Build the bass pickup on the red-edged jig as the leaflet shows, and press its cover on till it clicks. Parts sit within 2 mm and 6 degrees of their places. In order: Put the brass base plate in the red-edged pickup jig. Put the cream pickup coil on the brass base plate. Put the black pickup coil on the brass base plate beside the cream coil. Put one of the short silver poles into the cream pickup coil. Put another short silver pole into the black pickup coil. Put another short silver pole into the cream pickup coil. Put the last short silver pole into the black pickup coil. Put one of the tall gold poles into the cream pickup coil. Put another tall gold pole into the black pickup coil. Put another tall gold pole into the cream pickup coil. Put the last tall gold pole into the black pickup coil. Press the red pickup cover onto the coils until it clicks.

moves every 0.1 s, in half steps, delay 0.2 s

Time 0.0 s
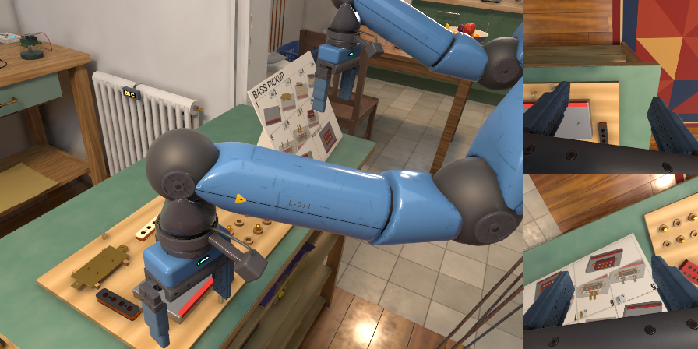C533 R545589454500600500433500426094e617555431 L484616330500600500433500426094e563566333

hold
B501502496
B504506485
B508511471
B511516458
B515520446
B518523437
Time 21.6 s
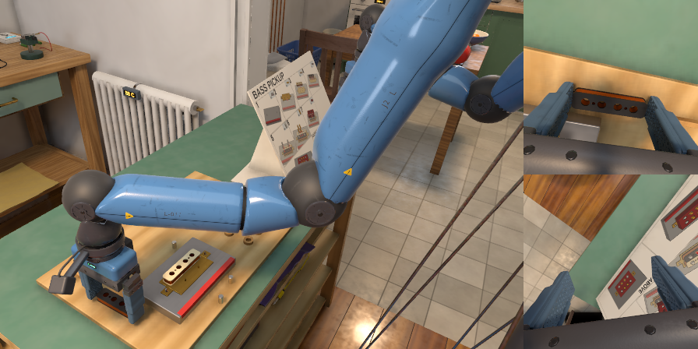C533 R571609493500600500405500469094e622575437 L444645358500600500412500547087e524587362

L509466503500466500500
L513470505501464498500
L518472509501462498500
L521476512500462500500
L527486514500462500500
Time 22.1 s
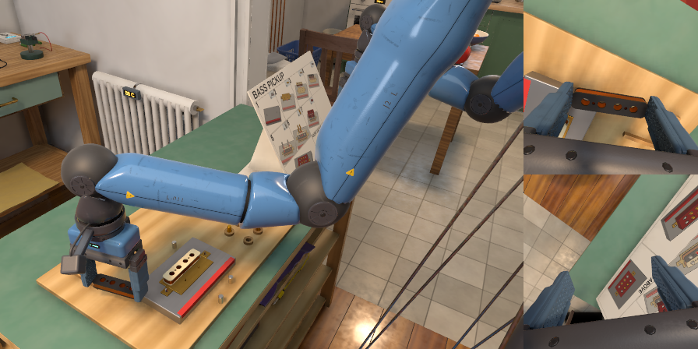C533 R571609493500600500405500469094e622575437 L446637359500600500403500524087e526587362

L529492514500462500500
L531494515500464500500
L531496515500464500500
L531500515501462498500
L531500515501462498500
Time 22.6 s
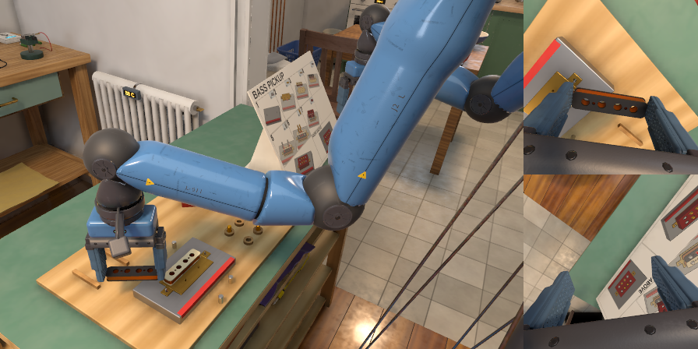C533 R571609493500600500405500469094e622575437 L453633362500600500401499488087e532589363

L531500515500464500500
L531500513500464500500
L530500512500462500500
L529500514500462500500
L529500514500462500500
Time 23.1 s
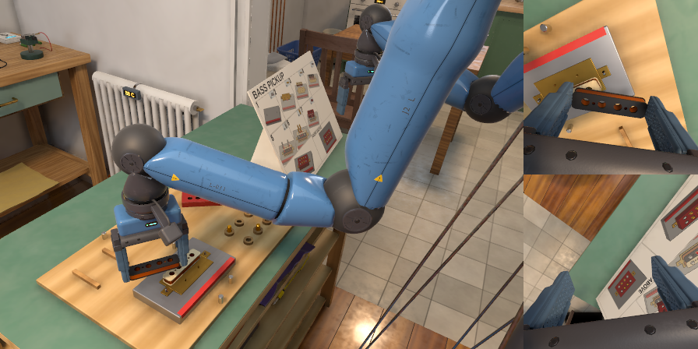C533 R571609493500600500405500469094e622575437 L462633366500600499411500454087e540591364

L530500512502462501500
L531500515502464501500
L532502518501464498500
L530506517501468498500
L527510514500474500500
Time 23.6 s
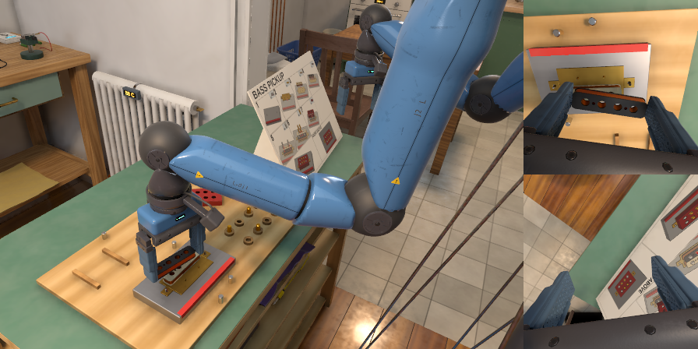C533 R571609493500600500405500469094e622575437 L470633370500600500434500425087e548592364

L518512509500486500500
L511512506
L505508504
hold
hold
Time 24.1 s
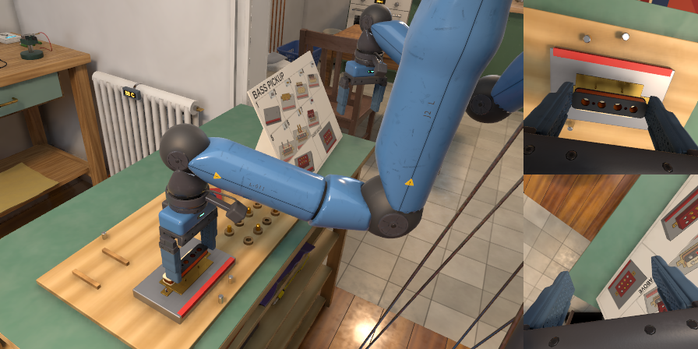C533 R571609493500600500405500469094e622575437 L476636374500600500449500414087e554592364

hold
L503500499
L505504498
L505508498
L503510499
L502510501
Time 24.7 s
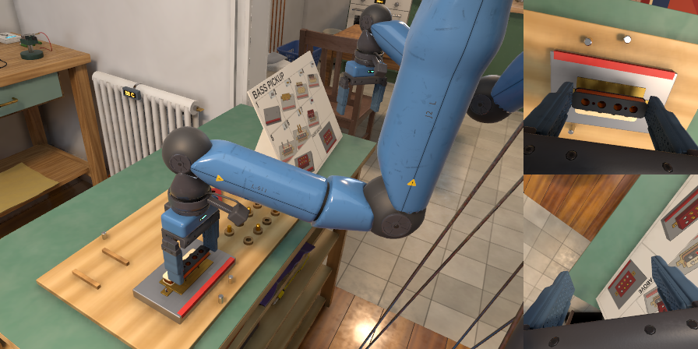C533 R571609493500600500405500469094e622575437 L477637374500600500449500414087e555592364

L500510500
L500510500
L498510499
L498510499
L500510500
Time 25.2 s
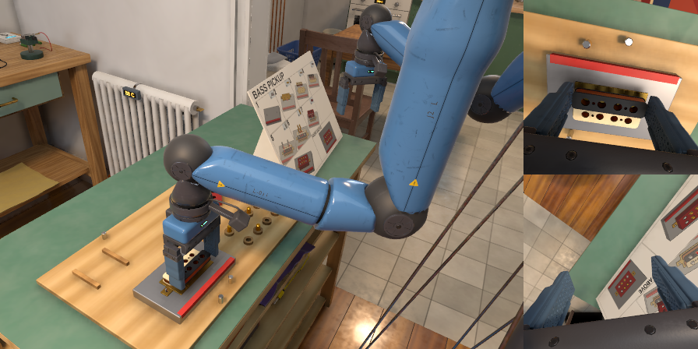C533 R571609493500600500405500469094e622575437 L477640374501600500449500414087e555592364

L502510501
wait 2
L500500500
L500500500500500500514
hold
L498500499
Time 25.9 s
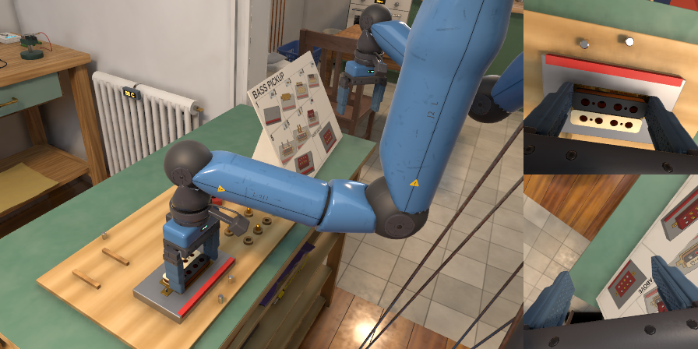C533 R571609493500600500405500469094e622575437 L477642374500600500449500414087e556592364

hold
L500496500
L502482501
L497468503500502500500
L466468520500514500500
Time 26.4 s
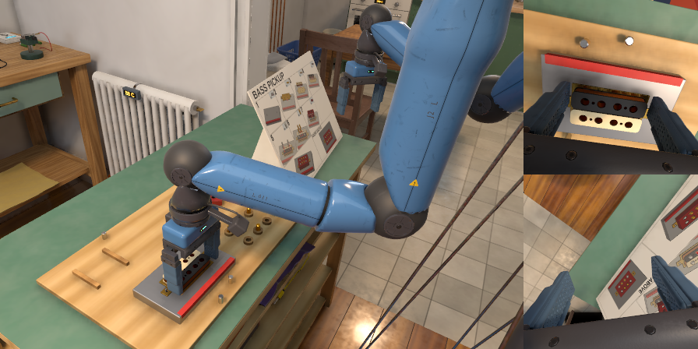C533 R571609493500600500405500469094e622575437 L477642374500600500449500414094e556592364

L432476538500526500460
L417486543500534500460
L415494542500536500460
L417500543500536500460
L419502544500536500460
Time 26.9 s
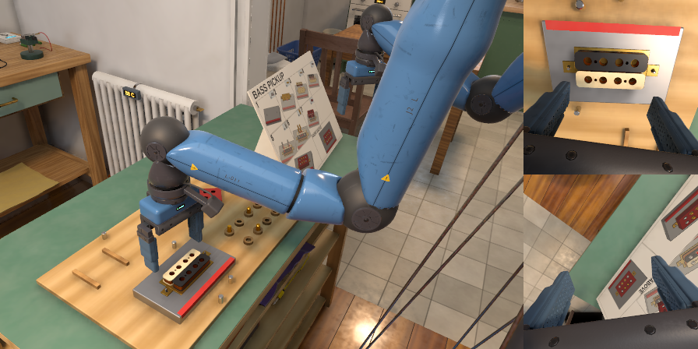C533 R571609493500600500405500469094e622575437 L465636380500600500435500424092e542591366

L419502544500538500460
L418500546502538501465
L418500547502536501500
L423504545499534502500
L434512536499532502500
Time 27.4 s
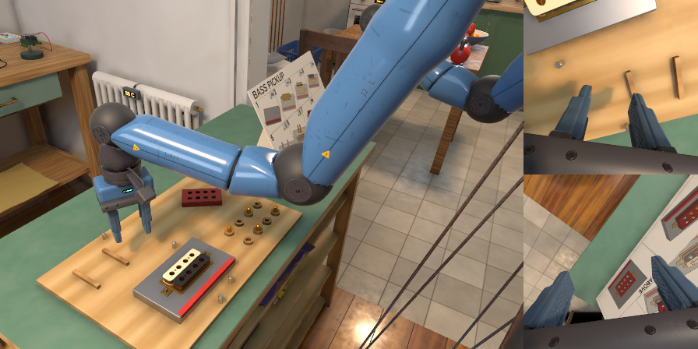C533 R571609493500600500405500469094e622575436 L440636394501600500411501455032e514581375

L448520526502526501500
L468522512502514501500
L486518504
L496510499
hold
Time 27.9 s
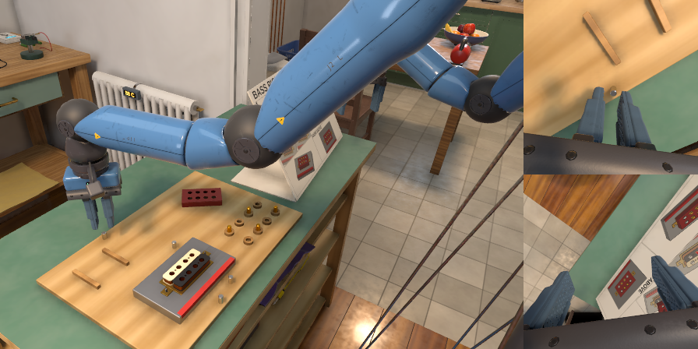C533 R571609493500600500405500469094e622575437 L425641401501600500403501476019e501572379

hold
hold
L499512502
L499522504
L498522506
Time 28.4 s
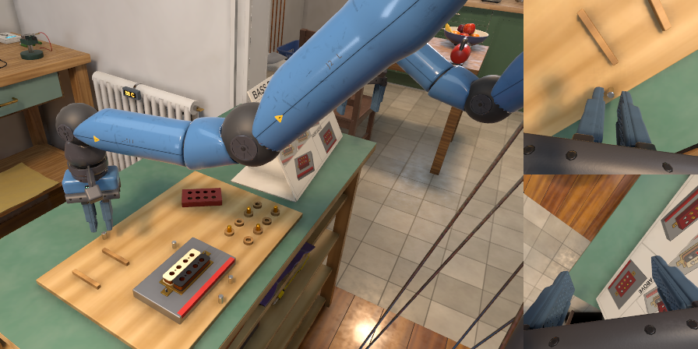C533 R571609493500600500405500469094e622575437 L425642401500600500403500475019e501572379

L499518504
hold
hold
hold
L501500498500500500481
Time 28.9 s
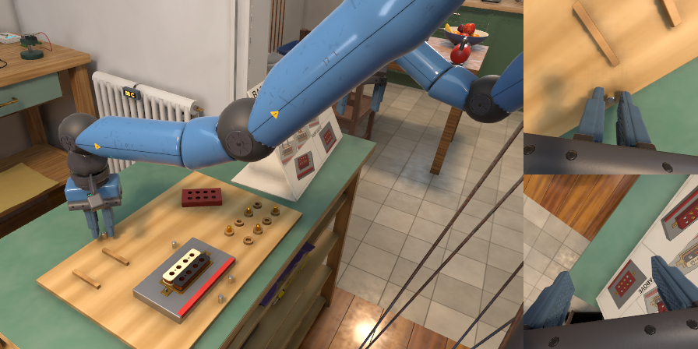C533 R571609493500600500405500469094e622575437 L425647402501600500403500475019e499571380

hold
hold
hold
hold
hold
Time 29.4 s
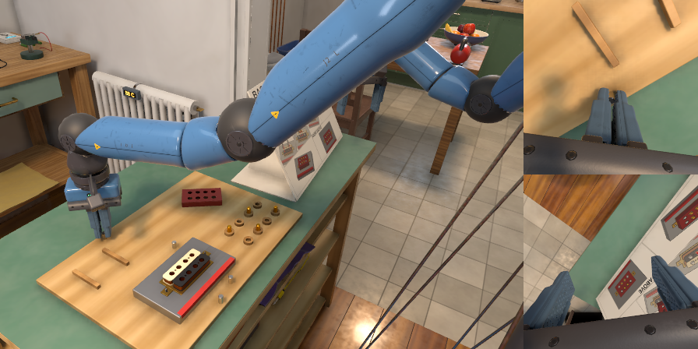C533 R571609493500600500405500469094e622575437 L425647402501600500403500475008e499571380

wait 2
L502482501
L504462501500502500500
L514446496500514500500
L529440489500526500500
L552454480500530500500
L569474473500534500500
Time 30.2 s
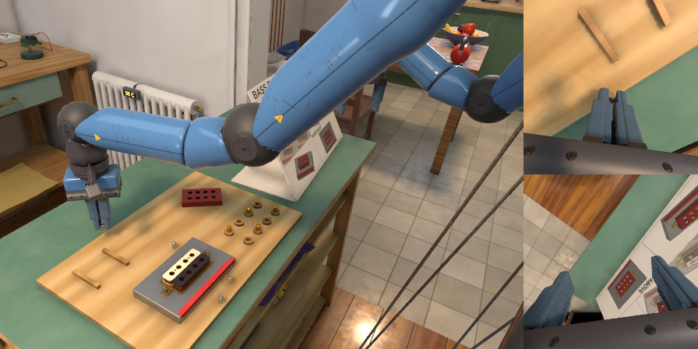C533 R571609493500600500405500469094e622575437 L427638402500600500402500482008e505575378

L578488470499536497500
L580496471499536497500
L581500469500534500500
L581500469500534500500
L581500469499536497500
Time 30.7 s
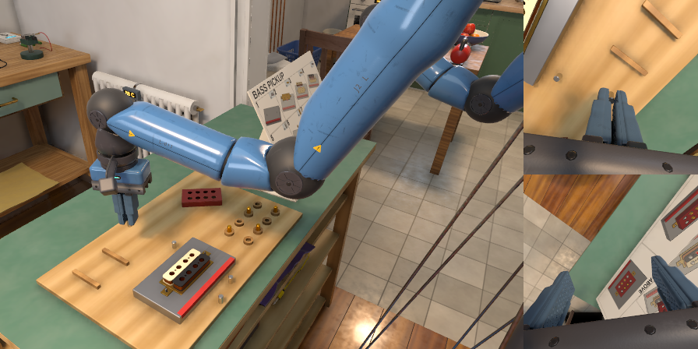C533 R571609493500600500405500469094e622575437 L444632395500600500401500511008e520584374

L578502470499536497500
L574506471500532500500
L564508474500526500500
L549510481499518497500
L532512488499512497500
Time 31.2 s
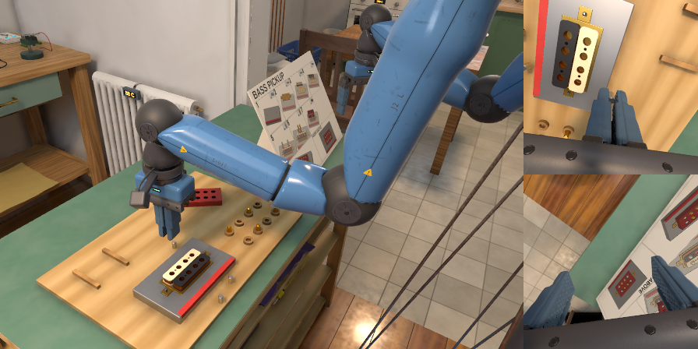C533 R571609493500600500405500469094e622575437 L467633386499600500411499545008e545591366

L520514492
L510514495
L505510498
hold
hold
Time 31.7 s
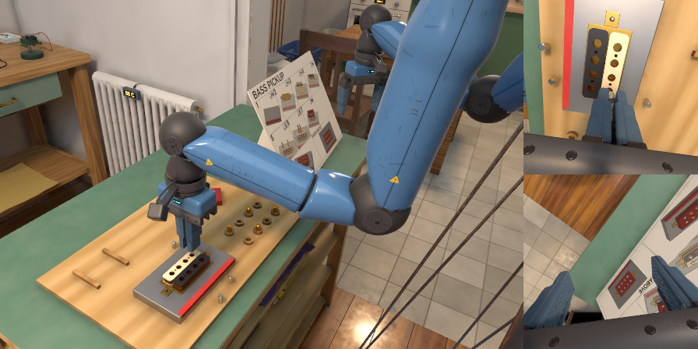C533 R571609493500600500405500469094e622575437 L474636384500600500414500551008e550592365

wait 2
L500500500
L502504501
L503508499
L503510499
L500512500
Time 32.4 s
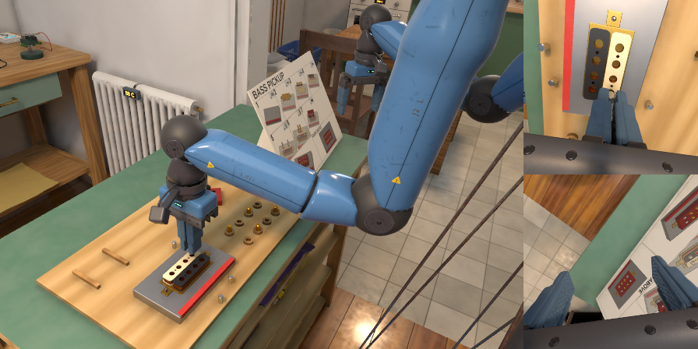C533 R571609493500600500405500469094e622575437 L474637384500600500414501551008e550592365

L500512500
L500512500
L502512501
L502508501
hold
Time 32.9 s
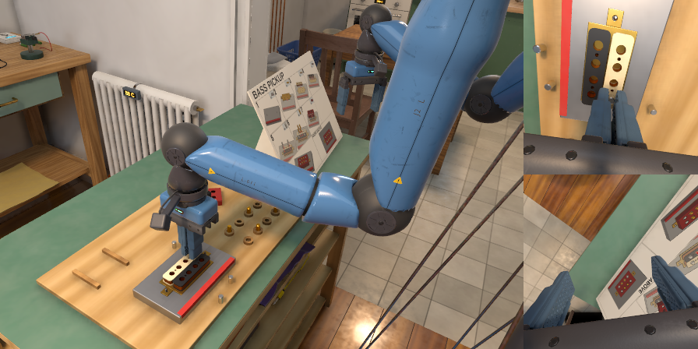C533 R571609493500600500405500469094e622575437 L474640384500600500414501551008e551592365

hold
L500500500
L498500499500500500514
L498500499500500500505
hold
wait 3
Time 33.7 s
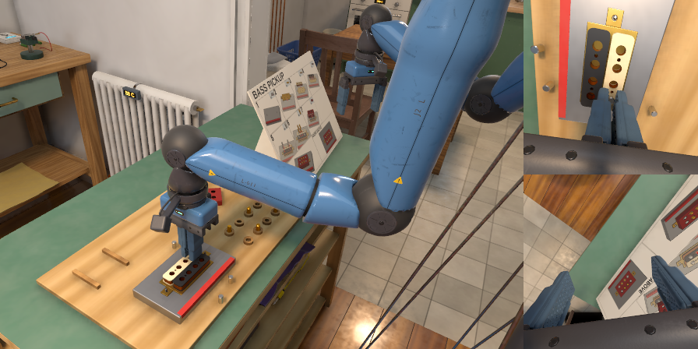C533 R571609493500600500405500469094e622575437 L474641384500600500414500551013e551592365

L499496502
L501482503
L505470498
L523470472
L544478441500500500506
L555490428
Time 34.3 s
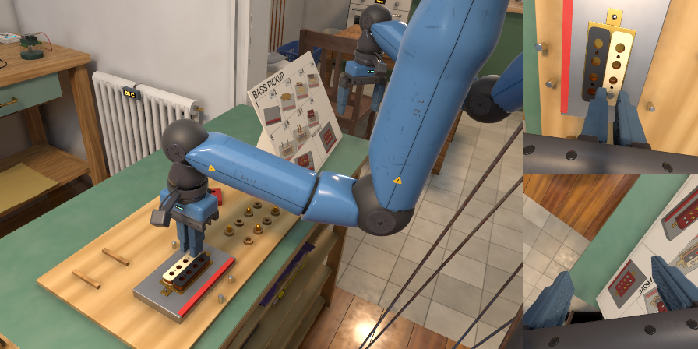C533 R571609493500600500405500469094e622575437 L475637383500600500414500551013e553592364

L557502429
L542514447500500500500
L519512475
hold
hold
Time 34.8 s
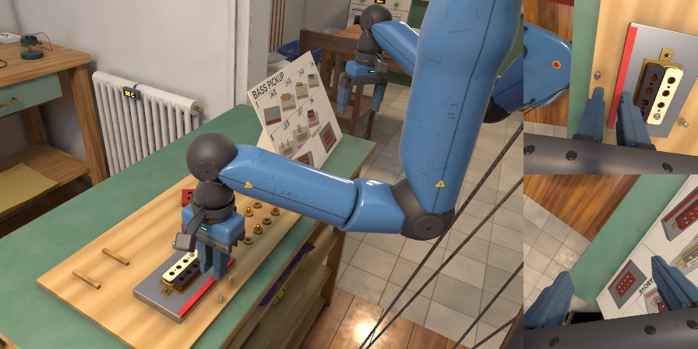C533 R571609493500600500405500469094e622575437 L487636367500600500414500551019e566591363

hold
hold
L501500498
hold
hold
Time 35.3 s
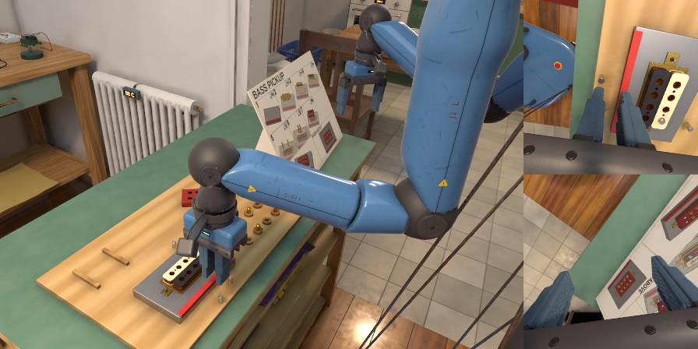C533 R571609493500600500405500469094e622575437 L488637367500600500414500551019e566591363

hold
L497500501
L493500502 B499497500
L489500502 B497494500
L484498503 B495492500
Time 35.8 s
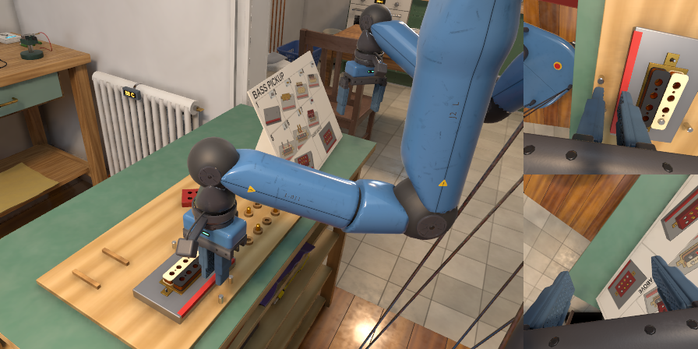C533 R571609493500600500405500469094e622575437 L487637367500600500414500551019e566591363

L480496503 B495490500
L476498502 B494488500
L475500504 B494488500
L475498506 B494488499
L475500506 B494489499
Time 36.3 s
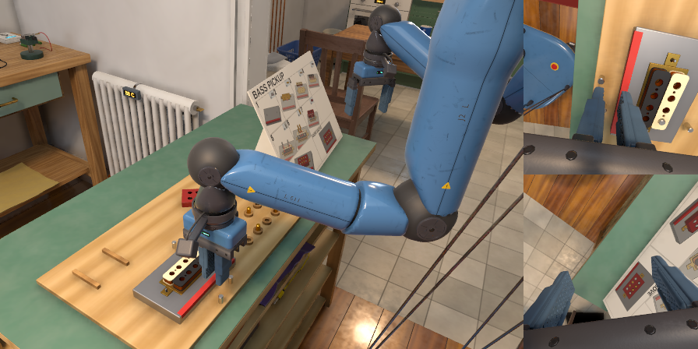C533 R578609492500600500405500469094e629575435 L487637366500600500414500551019e566592362

L477500505 B495490500
L485500501 B496492500
L489500500 B497494500
L493500502
hold
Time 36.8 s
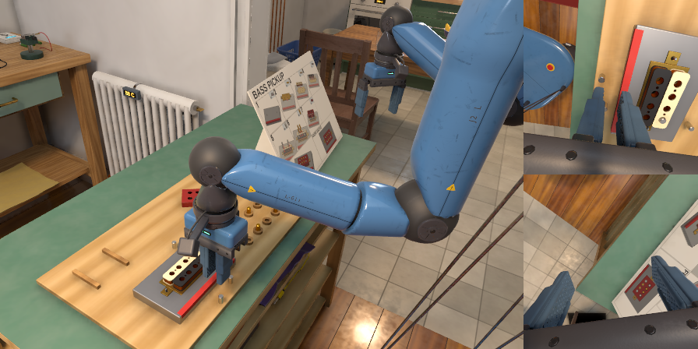C533 R583609491500600500405500469094e634575435 L488637367500600500414500551019e566592362

hold
hold
hold
hold
L513506488
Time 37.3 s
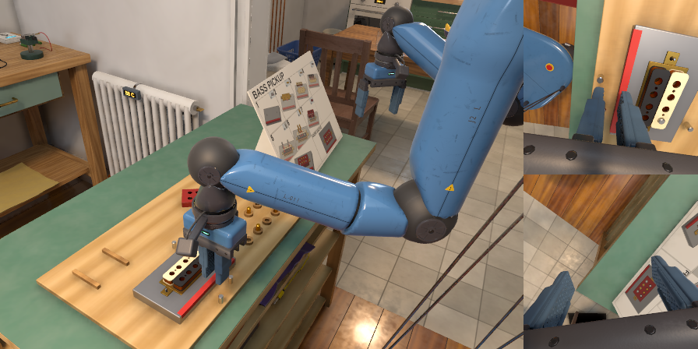C533 R583609491500600500405500469094e634575435 L487637367500600500414500551019e566592362

L519516477
L515522482
L505522491
L501514496
hold
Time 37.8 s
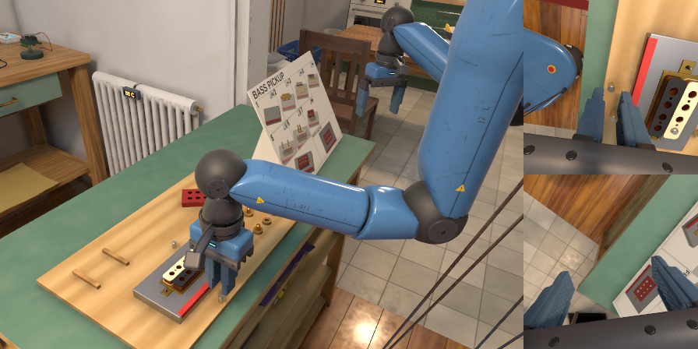C533 R583609491500600500405500469094e634575435 L490641364500600500414500551019e569592362

hold
hold
L500512500
L498524499
L498524499
L496518499
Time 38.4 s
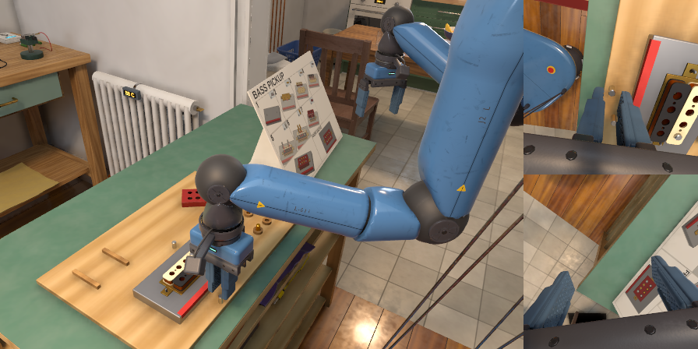C533 R583609491500600500405500469094e634575435 L490644363500600500414500551019e570592362

L498510499
hold
hold
L500500500500498500481
hold
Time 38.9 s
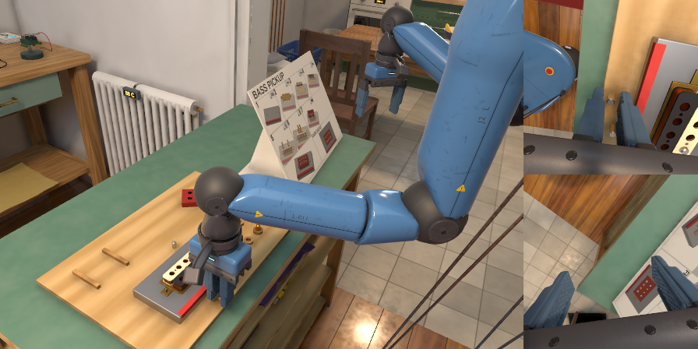C533 R583609491500600500405500469094e634575435 L490647363500600500414500551019e569592362

L500500500500500500500
hold
hold
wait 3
L500484500
L499466502
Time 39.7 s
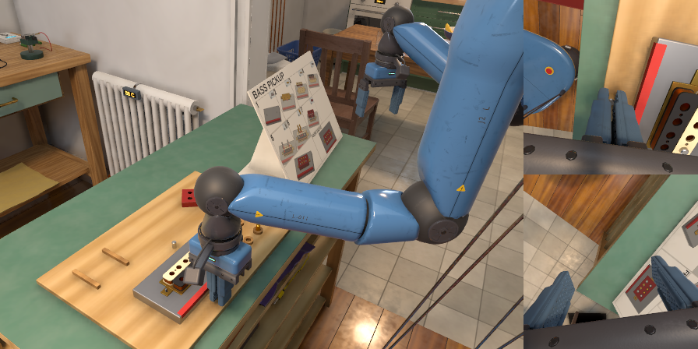C533 R583609491500600500405500469094e634575435 L490647363500600500414500551008e569592362

L497446509
L489436519
L473448539
L463470557
L462490559
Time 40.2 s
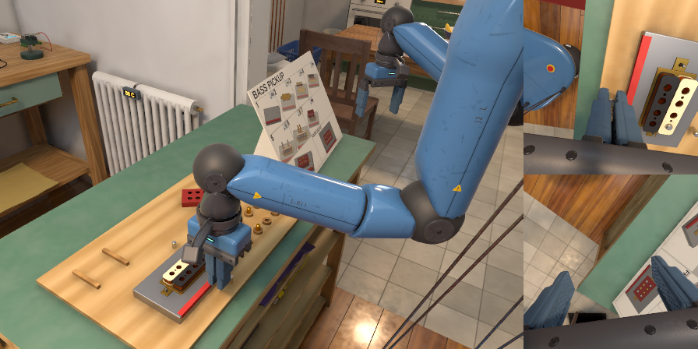C533 R583609491500600500405500469094e634575435 L489636365500600500414500551008e567592362

L469500551
L479508535
L488512521
L493512513
L497512508
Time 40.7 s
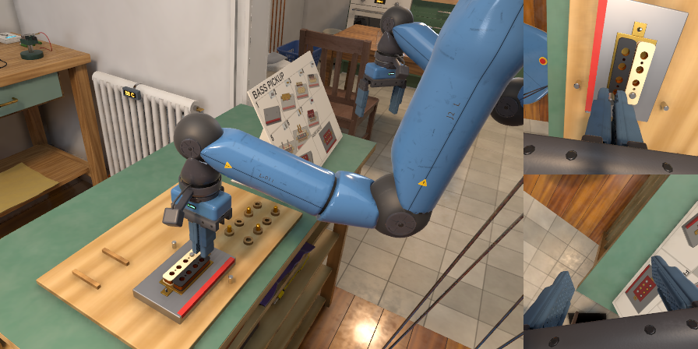C533 R583609491500600500405500469094e634575435 L480634379500600499414501551008e557591364

hold
L500504500
hold
hold
hold
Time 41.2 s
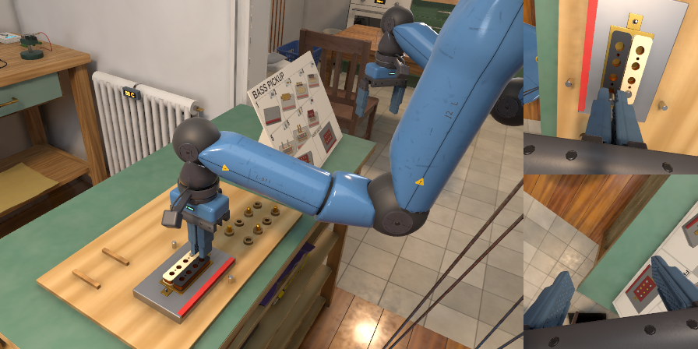C533 R583609491500600500405500469094e634575435 L479636381500600500414500551008e556591364

L501500498
L499504497
L499508497
L501508498
L501510498
L501510498
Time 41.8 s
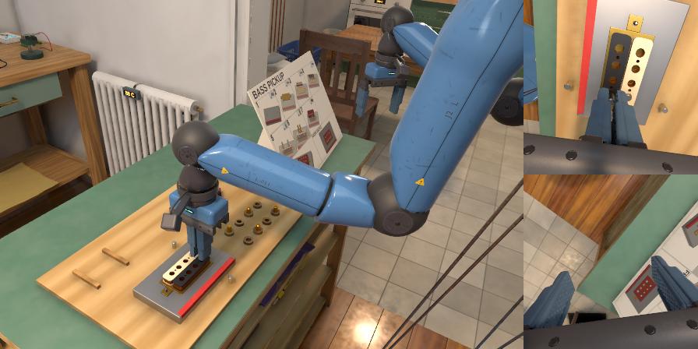C533 R583609491500600500405500469094e634575435 L479638380500600500414500551008e556591364

L501510498
L500510500
L500508500
hold
hold
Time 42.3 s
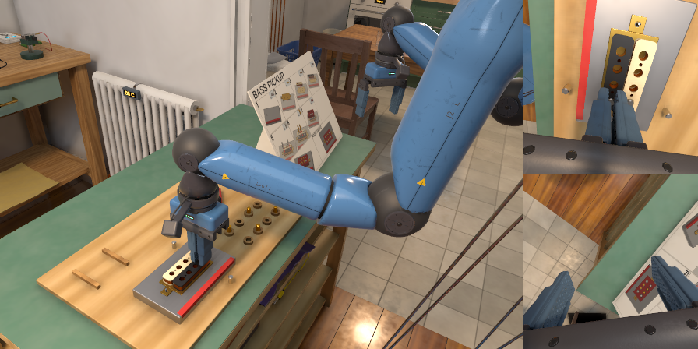C533 R583609491500600500405500469094e634575435 L479641380500600500414500551008e557591364

hold
L500498500
L498498499500500500514
L498498499500500500505
hold
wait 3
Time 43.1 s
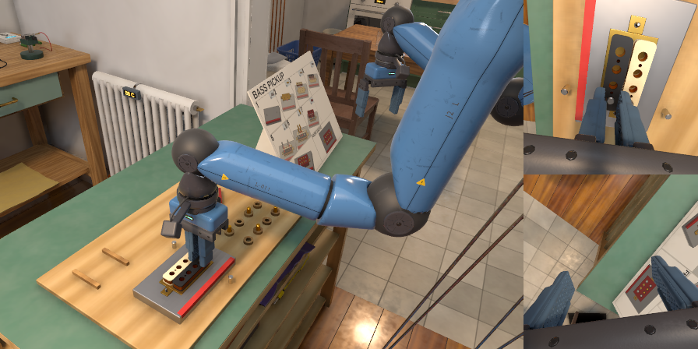C533 R583609491500600500405500469094e634575435 L479641380500600500414500551022e556591364

L500498500
L501484498
L497470503
L477468524
L454474545500500500503
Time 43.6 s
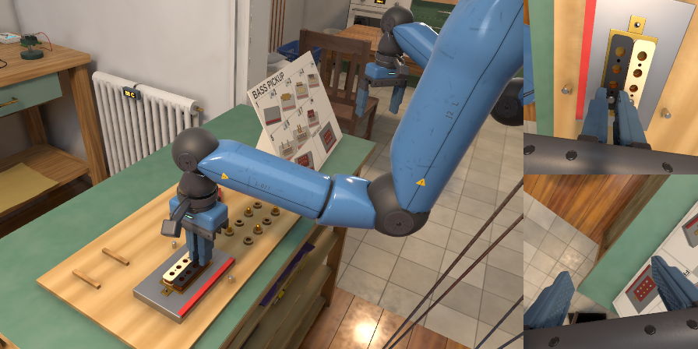C533 R583609491500600500405500469094e634575435 L479639380500600500414500551013e556591364

L439488559
L436504562
L451522549
L468532531
L486530514
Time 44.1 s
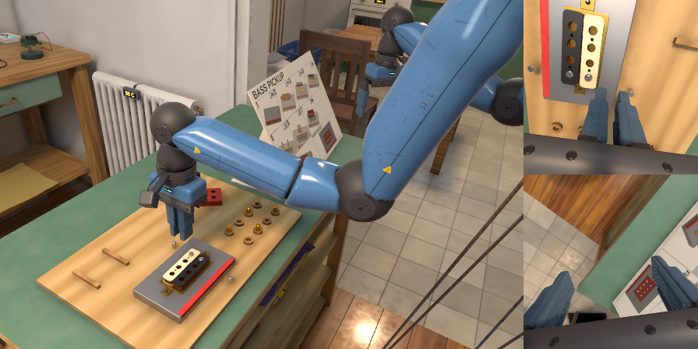C533 R583609491500600500405500469094e634575435 L467635392500600499414501551013e542588369

L496522505
L501512503
L502504501
hold
hold
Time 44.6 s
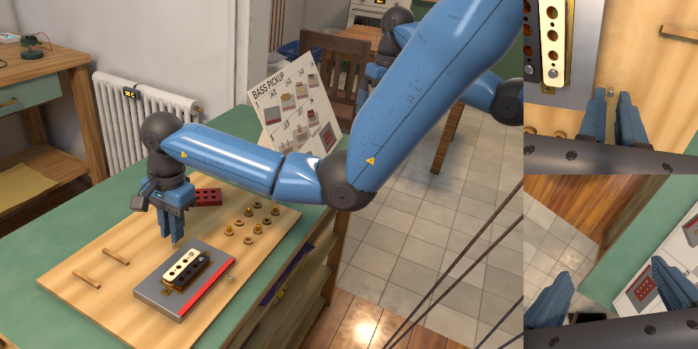C533 R584609491500600500405500469094e634575435 L462642397500600500414500551016e538586372

hold
hold
L500510500
L501522503
L501524504
